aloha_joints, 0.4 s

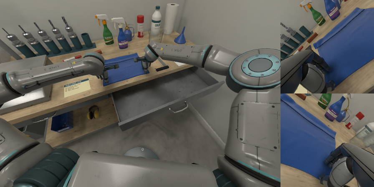R joints 121 13 55 79 85 53 -145, 645 30 173, -1 -1 -100, 96 29 -2, 26, tips 15 27 122, 21 68 123, 4 68 123, -12 69 119, -28 71 107. L joints 135 66 51 123 -83 -93 112, 519 260 182, 0 0 -100, -88 -47 0, 26, tips 15 -27 122, 21 -68 123, 4 -68 123, -12 -69 120, -27 -70 108. Torso joints 711. Camera 124 7 610, 58 6 -81, 10 -100 0
[2.360, 1.152, 0.888, 2.144, -1.452, -1.624, 1.956, 0.28, 0.015, -0.027, 0.122, 0.021, -0.068, 0.123, 0.004, -0.068, 0.123, -0.012, -0.069, 0.120, -0.027, -0.070, 0.108, 2.113, 0.228, 0.956, 1.378, 1.478, 0.922, -2.532, 0.28, 0.015, 0.027, 0.122, 0.021, 0.068, 0.123, 0.004, 0.068, 0.123, -0.012, 0.069, 0.119, -0.028, 0.071, 0.107, 0.711]

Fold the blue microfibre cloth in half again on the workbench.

[2.328, 1.145, 0.868, 2.141, -1.506, -1.581, 1.964, 0.28, 0.015, -0.027, 0.121, 0.021, -0.068, 0.123, 0.004, -0.068, 0.123, -0.012, -0.069, 0.120, -0.027, -0.070, 0.108, 2.087, 0.218, 0.947, 1.369, 1.463, 0.898, -2.509, 0.28, 0.015, 0.027, 0.122, 0.021, 0.068, 0.123, 0.004, 0.068, 0.123, -0.012, 0.069, 0.119, -0.028, 0.071, 0.107, 0.711]
